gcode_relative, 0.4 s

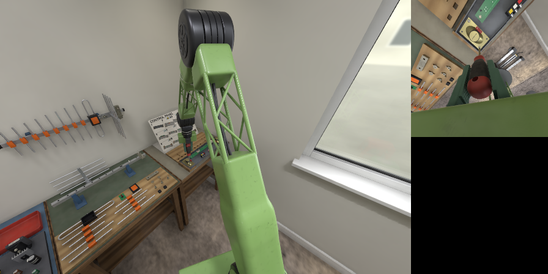R 742 80 161, 0 0 -100, -1 -100 0, 32. Base. Camera 25 170 760, 79 -23 -56, -28 -96 0

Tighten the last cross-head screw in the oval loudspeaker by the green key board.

G91 G1 X0.0 Y1.0 Z-3.4 A0.0 B0.0 C0.0 S0.5
